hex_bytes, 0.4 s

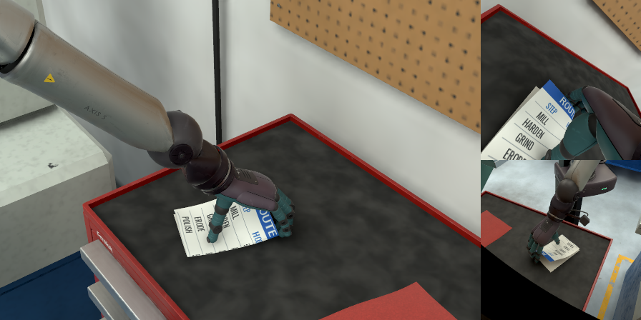R 22 707 758, 1 100 0, 94 -1 33, 96, tips 15 -14 122, 21 103 125, 4 93 124, -12 93 121, -28 94 107. Camera 720, 1 60 80, 100 -1 0

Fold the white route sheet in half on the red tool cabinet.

7F87EB7E27547F08010308008008008008008008018298088018257FF800800800
